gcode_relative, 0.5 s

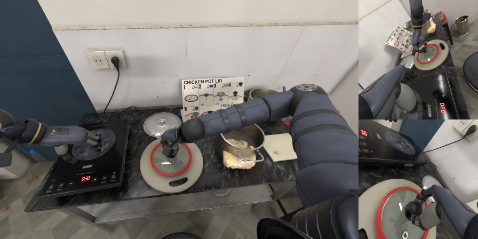R 468 -96 74, -1 0 -100, 89 46 0, 31, tips 15 24 124, 24 70 125, 6 70 124, -10 42 56, -22 42 51. L 470 200 173, 0 0 -100, -26 96 0, 60, tips 15 -10 125, 21 -84 125, 4 -84 125, -12 -85 122, -27 -87 109. Base. Head -18 43. Camera 129 -26 577, 70 -23 -68, -31 -95 0

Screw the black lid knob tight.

T1 G91 G1 X0.8 Y-0.5 Z-0.7 A0.1 B-0.1 C-59.0 S16.6
